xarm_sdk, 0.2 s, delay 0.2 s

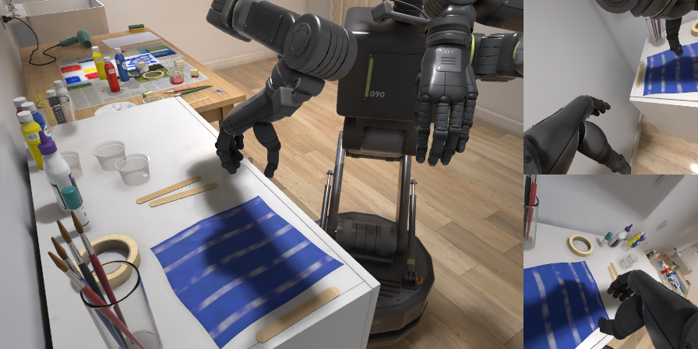R 572 -247 142, -5 1 -100, -7 -100 -1, 46, tips 15 17 124, 21 78 125, 4 77 125, -12 78 122, -27 80 109. L 481 17 177, 0 0 -100, -100 0 0, 96, tips 15 12 123, 21 -106 124, 4 -106 125, -13 -107 122, -28 -104 102. Camera 1052 -94 482, -79 -22 -58, -25 97 -4
right.set_servo_cartesian([572.0, -247.4, 142.1, -179.4, 2.8, -4.1])
right.set_gripper_position(406)
right.move_thumb(15.1, 16.5, 124.1)
right.move_index(20.9, 77.6, 125.1)
right.move_middle(4.0, 77.3, 125.4)
right.move_ring(-12.4, 77.7, 121.8)
right.move_little(-27.4, 80.2, 109.4)
left.set_servo_cartesian([481.4, 16.6, 176.7, 179.8, 0.1, -89.9])
left.set_gripper_position(850)
left.move_thumb(15.1, 12.0, 123.1)
left.move_index(21.1, -105.7, 124.2)
left.move_middle(4.0, -106.2, 125.3)
left.move_ring(-12.5, -106.9, 121.6)
left.move_little(-28.1, -104.4, 102.2)

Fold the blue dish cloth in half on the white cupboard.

right.set_servo_cartesian([601.5, -212.7, 66.2, -180.1, 3.1, -34.9])
right.set_gripper_position(410)
right.move_middle(4.0, 77.2, 125.4)
right.move_ring(-12.5, 78.2, 121.7)
right.move_little(-27.3, 80.1, 109.4)
left.set_servo_cartesian([481.4, 16.8, 176.9, 179.9, 0.0, -89.9])
